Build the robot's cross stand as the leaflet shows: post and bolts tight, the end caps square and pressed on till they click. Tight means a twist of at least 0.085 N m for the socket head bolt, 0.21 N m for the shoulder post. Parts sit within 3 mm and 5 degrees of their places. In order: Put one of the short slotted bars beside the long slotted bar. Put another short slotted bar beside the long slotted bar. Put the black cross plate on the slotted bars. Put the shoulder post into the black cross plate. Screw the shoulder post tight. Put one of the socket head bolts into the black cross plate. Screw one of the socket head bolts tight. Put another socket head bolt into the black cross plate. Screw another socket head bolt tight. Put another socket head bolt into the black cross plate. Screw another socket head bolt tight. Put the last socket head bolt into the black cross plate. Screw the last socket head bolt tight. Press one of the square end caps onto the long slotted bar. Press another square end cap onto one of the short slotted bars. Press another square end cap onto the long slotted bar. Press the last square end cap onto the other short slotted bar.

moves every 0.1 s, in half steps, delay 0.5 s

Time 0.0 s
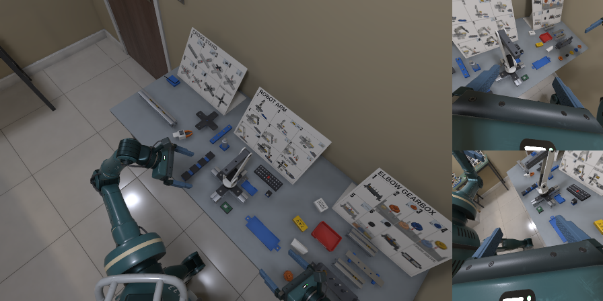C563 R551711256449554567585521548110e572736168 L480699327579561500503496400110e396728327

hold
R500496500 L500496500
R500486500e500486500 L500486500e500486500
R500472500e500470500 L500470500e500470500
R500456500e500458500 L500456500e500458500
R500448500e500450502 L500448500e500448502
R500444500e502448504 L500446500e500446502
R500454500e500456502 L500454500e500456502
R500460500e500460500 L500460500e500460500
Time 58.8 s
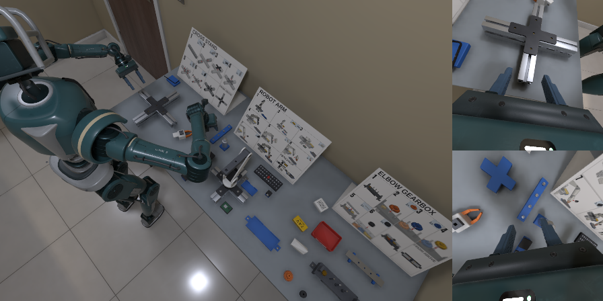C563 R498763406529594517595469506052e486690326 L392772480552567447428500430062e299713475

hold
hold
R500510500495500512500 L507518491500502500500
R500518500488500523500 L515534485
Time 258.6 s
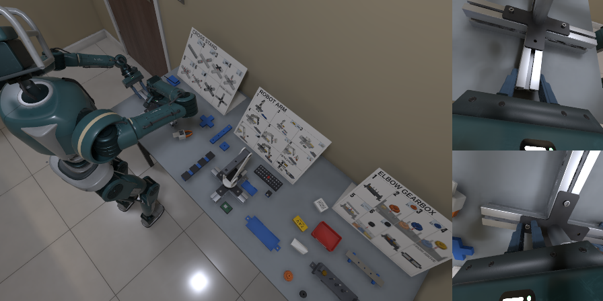C563 R428780447500600500405500531011e470694393 L397787476552566447428501431040e306720472

R500500500500620502500
R500500500498624500500
R500500500498626500500
R500500500500626500500e500512496
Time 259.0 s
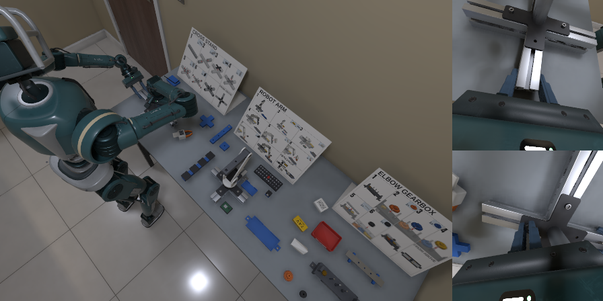C563 R428780446500600500404500528007e470694393 L397787476552566447428501431040e306720472

R500500500500626500500
R500500500498626500500
R500500500498626502500
R500500500500624502500
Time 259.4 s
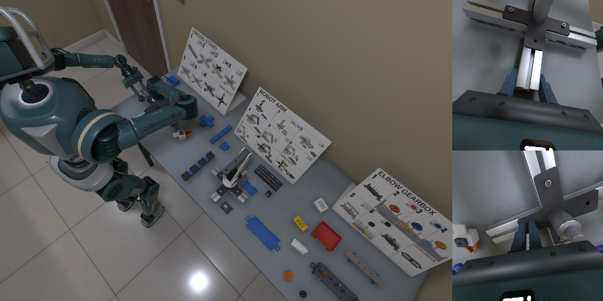C563 R428780446500600500450500587007e471697392 L397787476552566447428501431040e306720472

R500500500500624500500e501514492
R500500500498626500500
R500500500498626500500
R500500500500626500500
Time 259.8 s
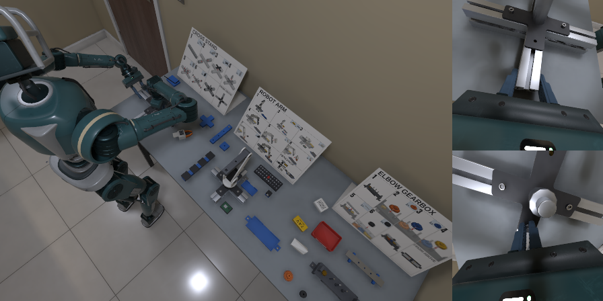C563 R428780447500600500537500593007e471700391 L397787476552566447428501431040e306720472

R500500500500626500500e499514492
R500500500498626502500
R500500500498626502500
R500500500500624500500
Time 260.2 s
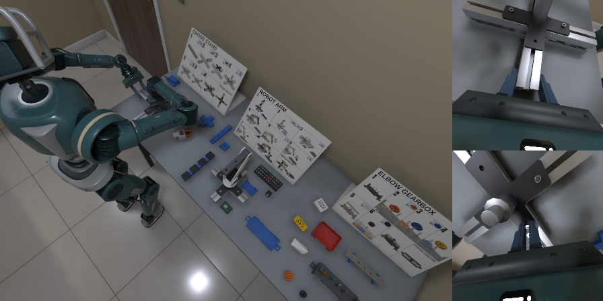C563 R428780447500600500596500529007e471703389 L397787476552566447428501431040e306720472

R500500500500620500500
R500500500498610500500
R498500500498570502500
R498500500500530500500
